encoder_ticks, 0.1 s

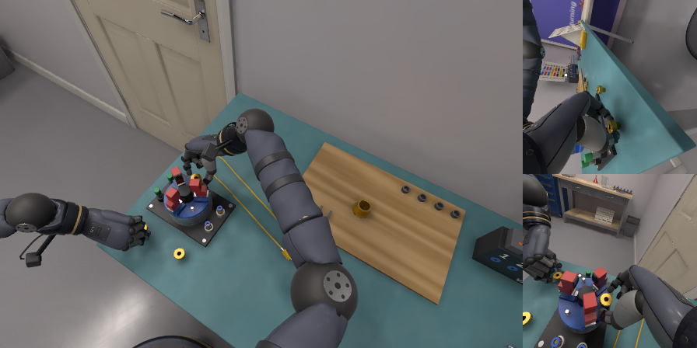R joints 79 24 -76 61 114 -71 -27, 599 -42 95, -36 16 -92, 42 91 0, 20, tips 15 23 124, 15 71 125, 7 44 74, -10 40 66, -22 39 60. L joints 51 50 -68 120 72 -46 -59, 463 64 21, 54 -18 -82, 32 95 0, 10, tips 15 -29 124, 15 -63 125, 7 -45 63, -10 -43 56, -22 -41 51. Torso joints 661. Camera 283 -260 703, 51 10 -86, 23 -97 2
2945,2320,1183,2746,3341,1242,1738,20,15,23,124,15,71,125,7,44,74,-10,40,66,-22,39,60,2630,2615,1280,3414,2871,1524,1374,10,15,-29,124,15,-63,125,7,-45,63,-10,-43,56,-22,-41,51,661

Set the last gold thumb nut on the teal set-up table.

2942,2321,1184,2749,3340,1244,1740,20,15,23,124,15,71,125,7,44,74,-10,40,66,-22,39,60,2630,2615,1280,3413,2871,1524,1374,0,16,-45,119,17,-47,120,7,-45,63,-10,-43,55,-21,-41,51,661
